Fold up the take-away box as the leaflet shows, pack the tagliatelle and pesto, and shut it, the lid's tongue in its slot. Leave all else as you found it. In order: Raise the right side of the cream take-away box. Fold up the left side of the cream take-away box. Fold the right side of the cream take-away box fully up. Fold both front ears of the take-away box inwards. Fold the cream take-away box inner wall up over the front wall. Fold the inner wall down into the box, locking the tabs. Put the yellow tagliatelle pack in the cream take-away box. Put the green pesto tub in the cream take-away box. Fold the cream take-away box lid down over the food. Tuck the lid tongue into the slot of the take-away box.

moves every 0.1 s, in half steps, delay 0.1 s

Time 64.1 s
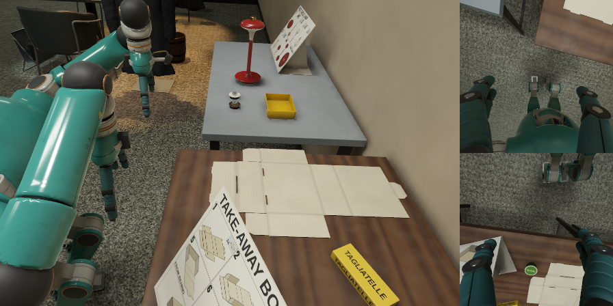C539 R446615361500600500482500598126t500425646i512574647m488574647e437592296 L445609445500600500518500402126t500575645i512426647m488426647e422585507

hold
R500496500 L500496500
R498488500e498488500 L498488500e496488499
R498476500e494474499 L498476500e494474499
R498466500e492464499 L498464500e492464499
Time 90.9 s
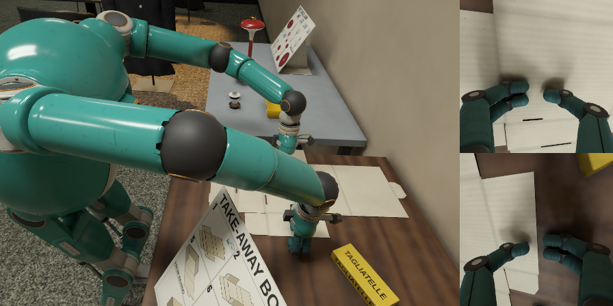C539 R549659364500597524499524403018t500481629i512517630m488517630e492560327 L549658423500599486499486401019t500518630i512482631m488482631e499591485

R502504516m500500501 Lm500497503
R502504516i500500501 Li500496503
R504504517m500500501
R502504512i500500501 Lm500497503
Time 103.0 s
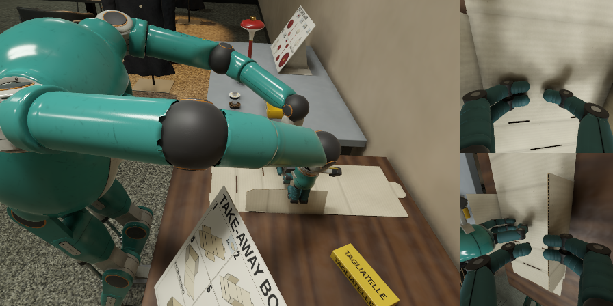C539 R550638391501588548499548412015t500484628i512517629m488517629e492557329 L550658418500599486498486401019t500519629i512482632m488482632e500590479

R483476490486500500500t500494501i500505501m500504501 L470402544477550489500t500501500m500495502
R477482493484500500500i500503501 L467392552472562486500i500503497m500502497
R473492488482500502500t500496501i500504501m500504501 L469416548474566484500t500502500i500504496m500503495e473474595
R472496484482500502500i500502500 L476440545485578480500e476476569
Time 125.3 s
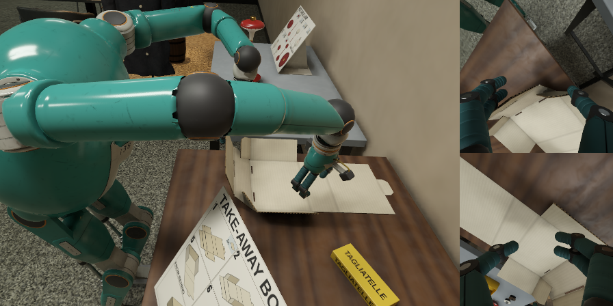C539 R561633385508598521425520437054t500464636i512536638m488534635e494552339 L509635441486597482567522571100t500560646i512443647m488443647e488570519

R488512472496450485500t500501497i500499498m500501500e490496468 Lm500489500
R486512470496450487500t500502500i500498499m500498499 Lt500504500m500496500
R484518470496448487500t500498500i500499496m500499497 L500504500
R488514472496448485500t500499500i500501500m500501500 Lt500501500
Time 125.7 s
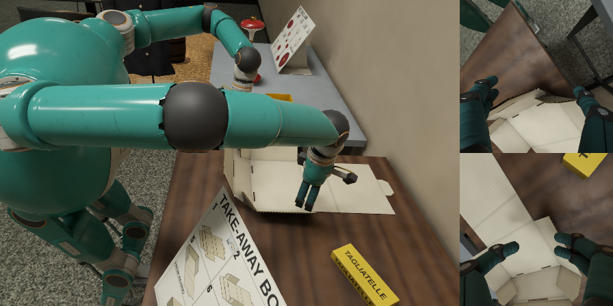C539 R558635379511597521457524413052t500466634i512534637m488534635e492552332 L509636443484597483564523573123t500570646i512431647m488430647e487571521

R484524472496450487500t500503499i500499500m500498500
R484526470496450487500t500501498i500501500m500501500
R488524470496454487500t500502500i500497499m500497499
R492514483497472492500t500504499i500495498m500495498
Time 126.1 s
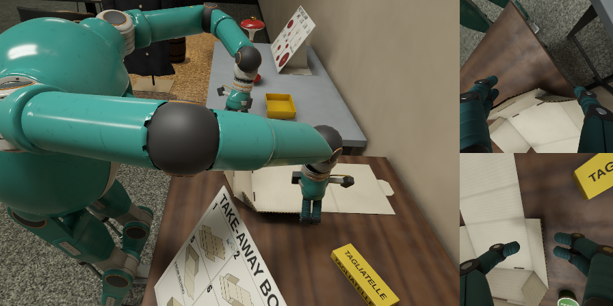C539 R555639373513597523495523403050t500467633i512534636m488533635e489554324 L509636443484597483564523573123t500571646i512431647m488430647e487570521

R497506494t500499499i500499496m500500497
Rt500499500i500501500m500501500
Rt500502498i500499499m500499499
R500506500502500500500t500499499i500501499m500501500
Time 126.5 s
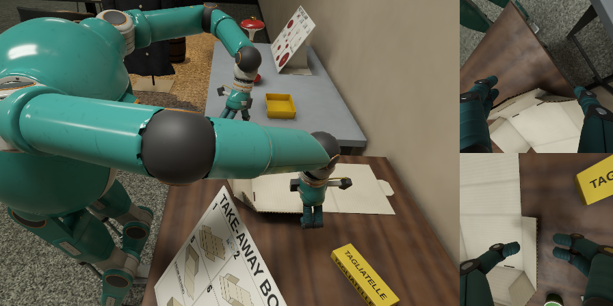C539 R554640371513596523503522403048t500467632i512532634m488532633e488555321 L509636443484597483564523573123t500571646i512431647m488430647e487570521

R502528502510500501500m500501499
R503552505516502502500t500501498i500499497m500498498
R500554512512502502500t500503498i500497498m500497498
R499536522t500508499i500492499m500492499
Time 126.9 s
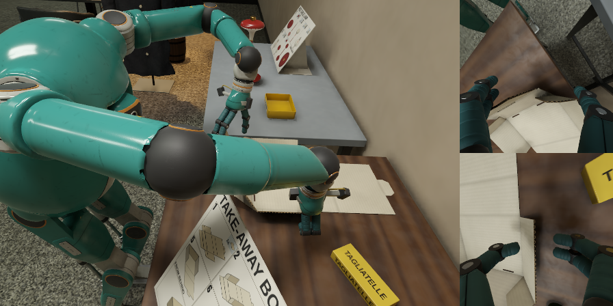C539 R555648372512595530502530404046t500468630i512531631m488531632e488561320 L509636443484597483564523573123t500571646i512431647m488430647e487570521

R499516522t500510500i500488500m500488500
R500502514t500512500i500488500m500488500
Rt500501499i500499499m500499499
Rt500505497i500497498m500497498
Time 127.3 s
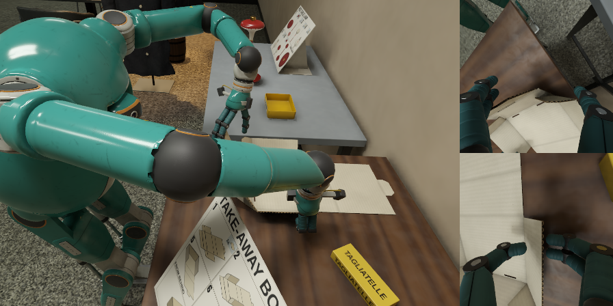C539 R555650376513594531502530405024t500479630i512520631m488520631e490564322 L509636443484597483564523573123t500571646i512431647m488430647e487570521

Rt500499500i500495500m500495500
Rt500501501i500496501m500496501
Rt500502501i500496501m500496501
Rt500504500i500495500m500495500
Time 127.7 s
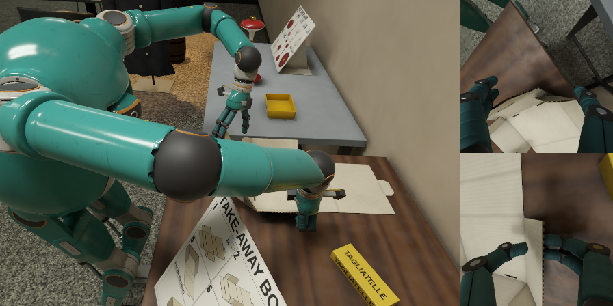C539 R555650376513594530503530405021t500479629i512517631m488517631e490564322 L509636443484597483564523573123t500571646i512431647m488430647e487570521

Rt500504500i500495500m500495500
Rt500504500i500495500m500495500
Rt500504500i500495500m500495500
Rt500504500i500495500m500495500
